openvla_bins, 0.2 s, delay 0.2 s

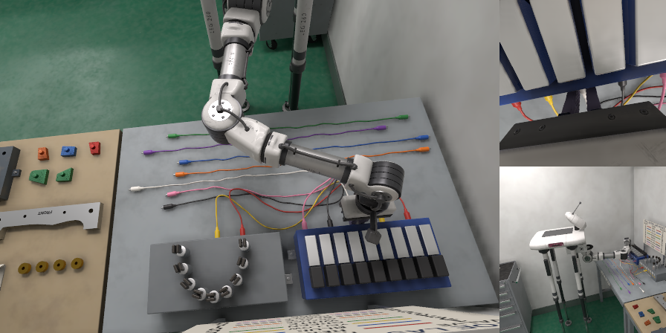R 281 144 760, 7 51 86, -99 10 3, 13. Base. Camera 824, -6 -39 -92

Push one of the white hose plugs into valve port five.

128 128 128 128 128 128 64 128 128 128
